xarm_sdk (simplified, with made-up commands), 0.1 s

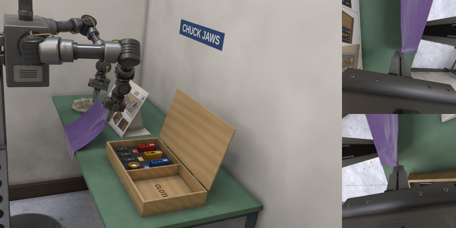R 427 -113 167, -28 20 -94, 96 2 -29, 2. L 423 177 167, -27 -21 -94, -96 -1 28, 2. Base. Camera -34 -1774 880, 42 84 -35, 91 -40 12
right.set_servo_cartesian([426.9, -112.7, 166.8, -163.1, -11.5, 87.5])
right.set_gripper_position(14)
left.set_servo_cartesian([422.8, 177.2, 167.3, 163.6, -11.6, -86.0])
left.set_gripper_position(14)
base.move(0.0, 0.0, 0.0)

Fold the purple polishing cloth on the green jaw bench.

right.set_servo_cartesian([454.2, -112.4, 155.7, -165.4, -11.6, 88.0])
right.set_gripper_position(0)
left.set_servo_cartesian([450.0, 177.5, 157.1, 165.9, -11.8, -86.2])
left.set_gripper_position(3)
